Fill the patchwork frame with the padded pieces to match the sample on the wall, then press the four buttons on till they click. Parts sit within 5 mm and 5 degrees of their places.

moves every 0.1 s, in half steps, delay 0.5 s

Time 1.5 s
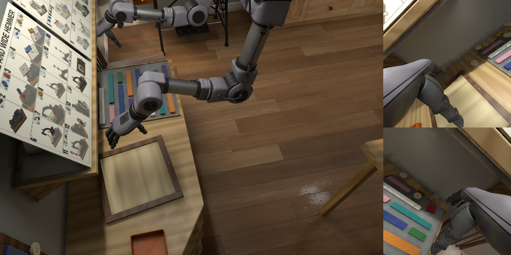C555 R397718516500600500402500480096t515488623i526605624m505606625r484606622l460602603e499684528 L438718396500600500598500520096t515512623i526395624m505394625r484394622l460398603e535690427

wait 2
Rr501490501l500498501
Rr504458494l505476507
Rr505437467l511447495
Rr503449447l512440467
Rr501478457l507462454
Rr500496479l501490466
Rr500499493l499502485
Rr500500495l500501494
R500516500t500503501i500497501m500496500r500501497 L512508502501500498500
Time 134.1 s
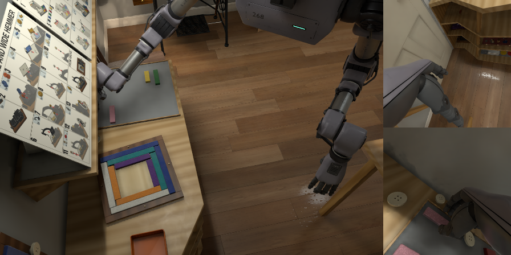C555 R380755452501600500403501478032t515523624i523571626m505570625r489540566l473538559e469674496 L609740368518592534543462582096t515512623i526395624m505394625r484394622l460398603e644683444

R498522499
R498540499502502501500
R501536498
R500524500
R499512502
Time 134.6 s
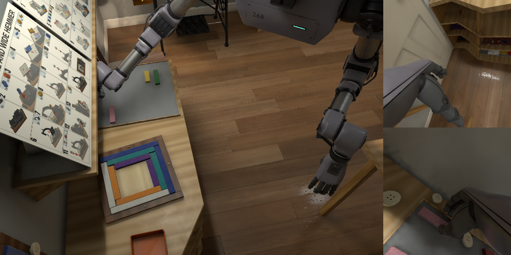C555 R379755454500600500402500478032t515523624i523571626m505570625r489540566l473538559e468674496 L609740368518592534543462582096t515512623i526395624m505394625r484394622l460398603e644683444

hold
hold
Rt500501500i500497500m500499500
Rt500505500i499494500m500495500
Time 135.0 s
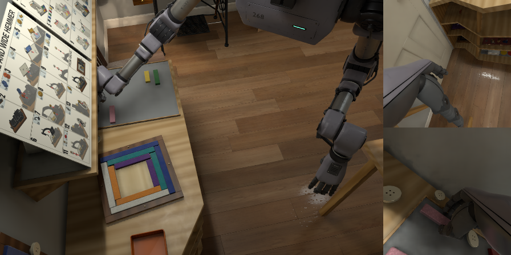C555 R378761454500600500402500479032t515523624i523571626m505570625r489540566l473538559e469676490 L609740367518592534543462582096t515512623i526395624m505394625r484394622l460398603e644683444

hold
Rt500504500i499494500m500495500
Rt500504500i499494500m500495500
Rt500499500i500498499m500495500
R500496500t500501500i500497499m500499500
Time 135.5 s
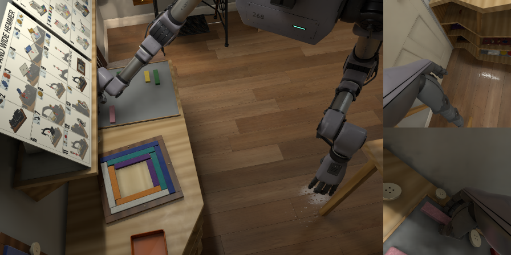C555 R378763454500600500402500479031t515523624i523570626m505570625r489540566l473538559e469677488 L609740368518592534543462582096t515512623i526395624m505394625r484394622l460398603e644683444

R500476500t501507499i500496499m500499499r500500499l500500499
R505456493499496502500t501508498m500500499r500500497l500500497
R518452473501484504500t501508498m500498499
R535464451501472504500i500495499r500500497
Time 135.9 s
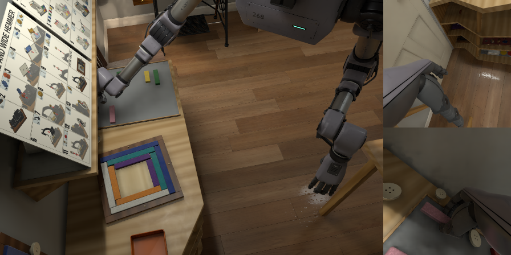C555 R378763454500600500402500479022t515527625i522564626m505564625r489540566l473538559e469677488 L609740368518592534543462582096t515512623i526395624m505394625r484394622l460398603e644683444

R543478439501466504500t500506499r500500497l500501498
R543492439500464506500r500501498
R545498440498464506500
R545500440498466506500
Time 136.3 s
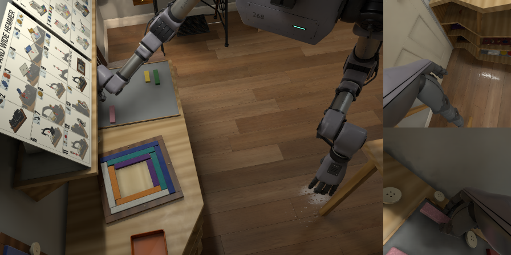C555 R379757453499600500402499478021t515527625i522563626m505564625r489540565l473538558e469675494 L609740368518592534543461582096t515512623i526395624m505394625r484394622l460398603e644683444

R543500439498464506500
R541500438498466506500
R541498438495466507500
R542500441496466505500
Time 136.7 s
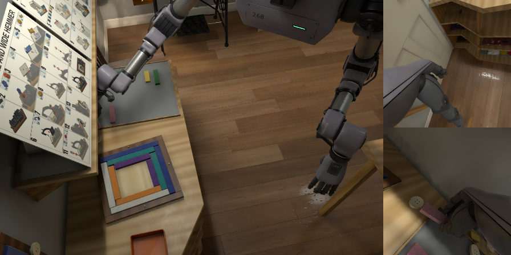C555 R387752441494600500411495456021t514527624i522563626m505564625r489540561l473539555e472676498 L609740368518592534543461582096t515512623i526395624m505394625r484394622l460398603e644683444

R544500442496464505500
R542500441496466505500
R541500440496466505500
R541500440494466504500
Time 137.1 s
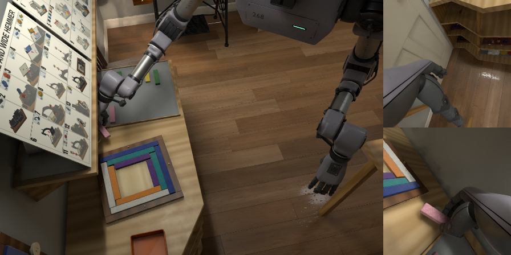C555 R397752428490599497426491434021t514527625i522563626m505564625r489541561l473539555e476679496 L609740368518592534543461582096t515512623i526395624m505394625r484394622l460398603e644683444

R542500441494464504500
R542500441494464504500t502506499r500501499l500500499
R543500439494464504500
R542500441495466502500
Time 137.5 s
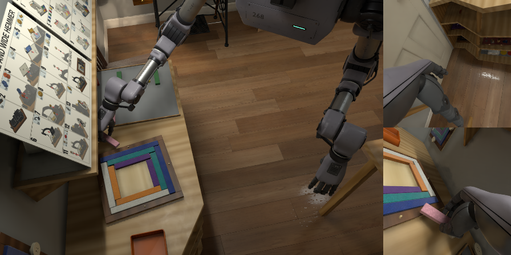C555 R407752413486599491449485415021t514527625i522563626m505564625r489541561l473539555e480683491 L609740368518592534543461582096t515512623i526395624m505394625r484394622l460398603e644683444

R542500443495466502500
R541500440495466502500
R541500440493466502500
R541500440493464502500
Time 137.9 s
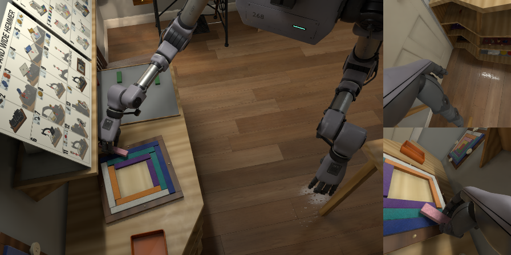C555 R415752401486598484471480406021t514527625i522563626m505563625r488541560l473539555e481684487 L609740368518592534543461582096t515512623i526395624m505394625r484394622l460398603e644683444

R540500442493466502500
R541500440494466500500
R536502447494468500500
R530502453496472501500
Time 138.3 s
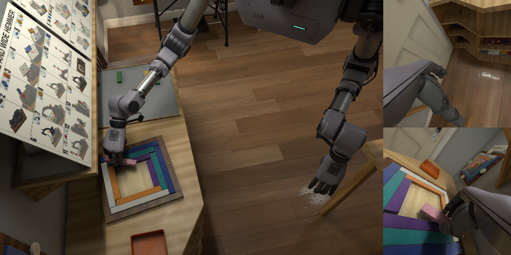C555 R425752387488597477496476403021t515527625i522563626m505563625r488542560l473539554e482686478 L609740368518592534543461582096t515512623i526395624m505394625r484394622l460398603e644683444

R523504466496480499500
R517506476498486499500
R509506486498492499500
R505504493
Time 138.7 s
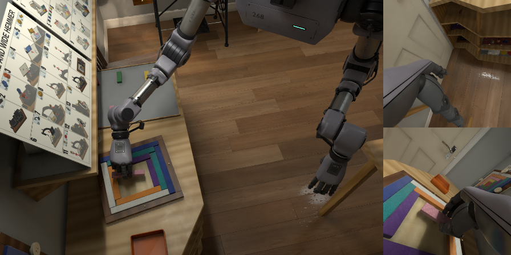C555 R434752374494595469522471407021t515527625i522563626m505563625r488542560l473539554e481686467 L609740368518592534543462582096t515512623i526395624m505394625r484394622l460398603e644683444

hold
hold
hold
R499502497503498497500
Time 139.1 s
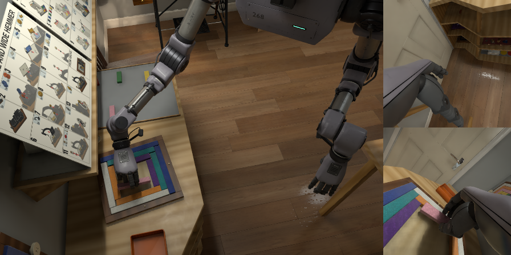C555 R440753366500594466537468413021t515527625i522563626m505563625r488542560l473539554e479684456 L609740368518592534543462582096t515512623i526395624m505394625r484394622l460398603e644683444

R499506497506498496500
R499512497
R500522500
R503520499500502500500
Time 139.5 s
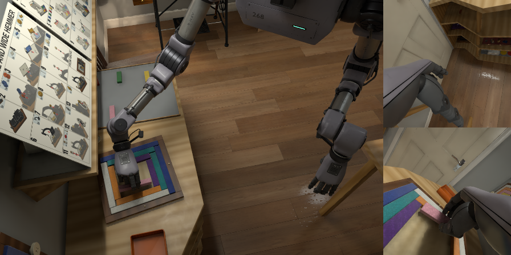C555 R441754365500594465538468413021t515527625i522563626m505563625r488542560l473539554e479684455 L609740368518592534543462582096t515512623i526395624m505394625r484394622l460398603e644683444

R505512498500504500500t500507499i500496499
R508508501501504498500
R506506500502502494500
R501508498503500491500
